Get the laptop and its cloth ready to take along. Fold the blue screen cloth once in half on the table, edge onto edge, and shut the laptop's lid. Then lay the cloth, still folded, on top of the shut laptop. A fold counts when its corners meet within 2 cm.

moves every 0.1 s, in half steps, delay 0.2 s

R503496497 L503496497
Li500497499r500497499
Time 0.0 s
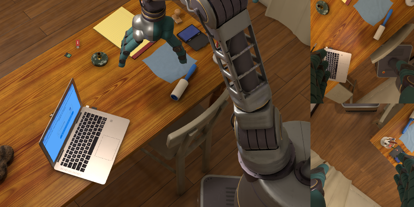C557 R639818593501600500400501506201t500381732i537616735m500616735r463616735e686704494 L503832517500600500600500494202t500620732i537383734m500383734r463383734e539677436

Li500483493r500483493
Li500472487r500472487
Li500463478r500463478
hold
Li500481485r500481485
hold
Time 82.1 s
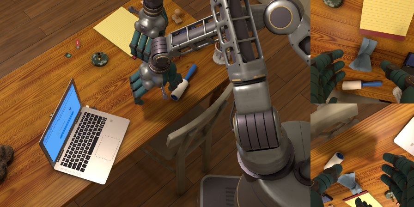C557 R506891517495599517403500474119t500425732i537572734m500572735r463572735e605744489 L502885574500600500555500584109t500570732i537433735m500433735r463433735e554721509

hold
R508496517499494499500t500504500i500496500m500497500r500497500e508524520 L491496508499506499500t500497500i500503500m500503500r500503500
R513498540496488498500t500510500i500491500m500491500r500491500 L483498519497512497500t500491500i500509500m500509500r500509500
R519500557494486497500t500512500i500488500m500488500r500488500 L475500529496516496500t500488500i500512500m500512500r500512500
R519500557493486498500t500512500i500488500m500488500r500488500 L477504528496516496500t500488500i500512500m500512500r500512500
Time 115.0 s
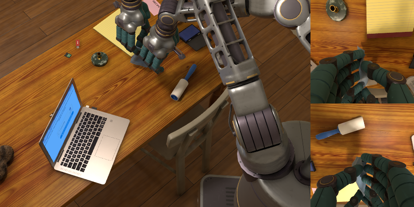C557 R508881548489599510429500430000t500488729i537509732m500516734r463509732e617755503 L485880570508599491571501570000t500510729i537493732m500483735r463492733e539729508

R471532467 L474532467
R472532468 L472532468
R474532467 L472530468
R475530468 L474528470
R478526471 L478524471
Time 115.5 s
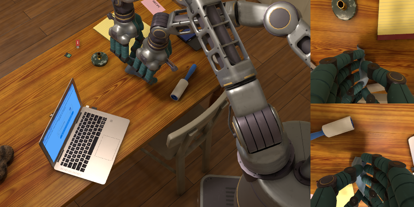C557 R500891540489599510429500430000t500488729i537509732m500516734r463509732e609761499 L478890562508599491571500571000t500511729i537493732m500484736r463492732e533733507

R488514481 L488514481
hold
hold
hold
hold
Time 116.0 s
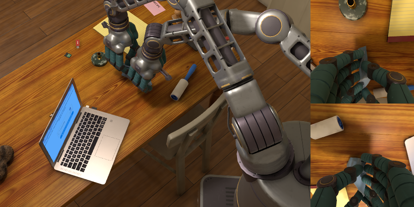C557 R495897535489599511429500430000t500488729i537509732m500516734r463509732e604765496 L473896557509599491571500571000t500511729i537493732m500484736r463492732e529736507

hold
R500498497
hold
hold
hold
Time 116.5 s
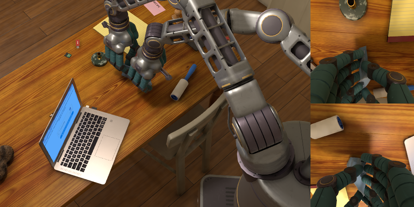C557 R495897535489599511429500430000t500488729i537509732m500516734r463509732e604765496 L473896557508599491571500571000t500511729i537493732m500484736r463492732e529736507

hold
hold
hold
hold
R503496497
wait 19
R501472499499500499500 L501470499501500501500
R501448501497500497500 L503448500503500503500
R512444513497500497500e504502504 L511442512504500504500
R525466523497500497500 L525462523
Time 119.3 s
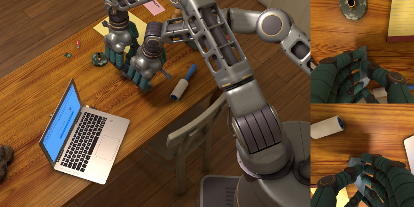C557 R495894535490599510429500430000t500488729i537509732m500516734r463509732e604765496 L473893557508599492571500571000t500511729i537493732m500484736r463492732e530735506

R536498538 L535494536
R539518540497500500500 L539518543
R540530539 L539530540
R539530535 L537528536501502501500
R535528530 L536526532
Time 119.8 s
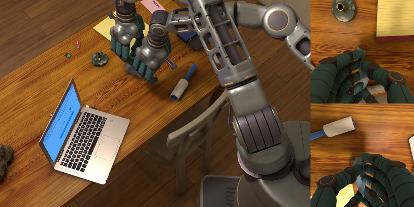C557 R502891543491599508429499430000t500488729i537509732m500516734r463509732e609764500 L480890565506600493571501571000t500511729i537493732m500484736r463492732e535731507

R535528530 L535526530
R533530529 L532528530
R535532530 L532530530
R535530530 L533530532
R535528530 L535528530
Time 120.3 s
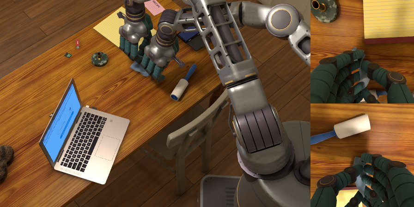C557 R511900552491599508429499430000t500488729i537509732m500516734r463509732e614769504 L489899574506600493571501570000t500511729i537493732m500484736r463492732e539739513

R533524532 L535524530
R533522532 L533520532
R533516532 L533516532
R533514529 L532512530
R533510529 L533510529
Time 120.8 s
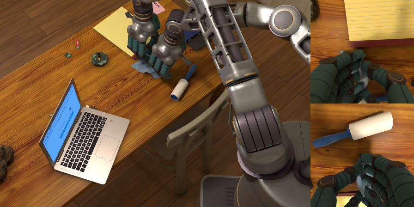C557 R519908561491599508429499430000t500488729i537509732m500516734r463509732e619774508 L497906583506600493571501570000t500511729i537493732m500484736r463492732e543747519

R535510530 L532508530
R532508530 L532510530503500500500
R528508526 L529508527
R518504516 L518504516
hold
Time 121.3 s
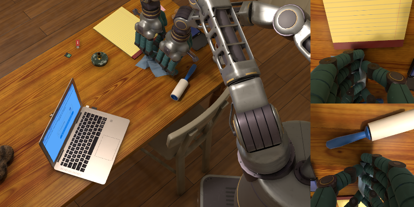C557 R527912569491599508429499430000t500488729i537509732m500516734r463509732e624777511 L505910591506600493571501570000t500511729i537493732m500484736r463492732e548753522

R502496496
hold
hold
hold
R501496499
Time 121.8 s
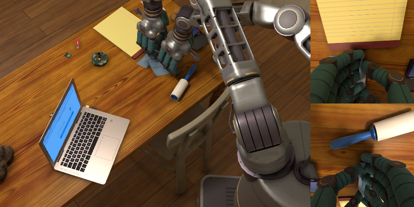C557 R529913570491599508429499430000t500488729i537509732m500516734r463509732e625778512 L507911593506600494571500570000t500510729i537493732m500484736r463492732e549755523

hold
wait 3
R503494497
hold
hold
hold
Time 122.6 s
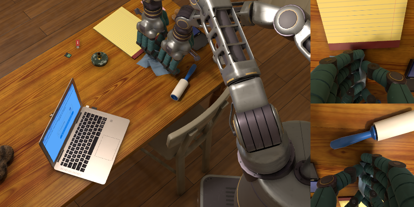C557 R529912570491599508429499430000t500488729i537509732m500516734r463509732e625778512 L506911593506600494571500570000t500510729i537493732m500484736r463492732e549755523

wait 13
R504496499m500494498 L506494500
R507496502t500502500i500502501m500496499r500502501 L507494502t500497499i500498501m500508497r500499501
R508496503t500495502i500507502m500501500r500506502 L507494504t500505501i500492502m500502498r500493502
R507496504t500491503i500509502m500503500r500509502 L506496503t500507502i500492502m500501499r500493502
R506496503t500487503i500511501m500507500r500512502 L506496503t500514502i500488501m500495499r500488501
R507496502t500493502i500505501m500503501r500505502 L506496503t500508502i500496501m500498500r500496501
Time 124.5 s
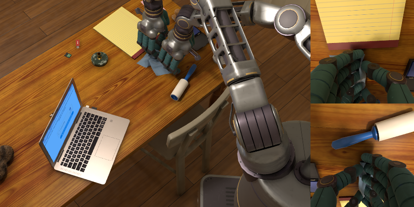C557 R529912571491599508429499430000t500487729i537511733m500516734r463511732e626777512 L507911594506600494571500570000t500511730i537491733m500484735r463490733e549755523

R507496502t500492501i500507501m500506501r500507501 L507494504t500509501i500493500m500493500r500493500
R508496503i500505500 L507494502t500506500i500494500m500494500r500494500
Rm500504500 L506496500i500494500
R504492499m500501500r500501500 L503494497t500502500i500498500m500498500r500498500
R502474496t500496500i500504500m500504500r500504500e501504501 L501476499t500504500i500496500m500496500r500496500
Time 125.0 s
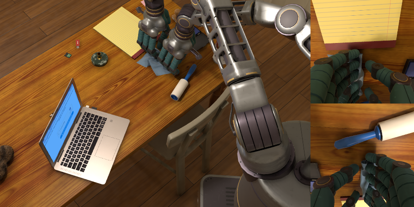C557 R531913572491599508429499430020t500475732i537523735m500523735r463523735e626778513 L508911595506600494571500570018t500525732i537479734m500478734r463479734e550756524

R500456497t500498500i500502500m500502500r500502500 L500456497t500503500i500497500m500497500
R499444493t500493500i500507500m500507500r500507500 L497442494t500507500i500493500m500493500r500492500
R492448483 L490446484t500506500i500494500
R477458467499500499500 L474456470
R461468451 L459468454m500498500
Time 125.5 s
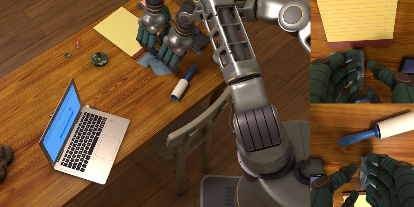C557 R531906572491599508429499430029t500470732i537527734m500527735r463527735e628773513 L508904595505600494571500570029t500530732i537473735m500473734r463472734e551750522

R449474438499500496500 L445476442
R446478435499500496500 L442478439
R445480434497500497500 L440478438
R448480434 L443478438499500501500
R448478434497500497500 L443478438
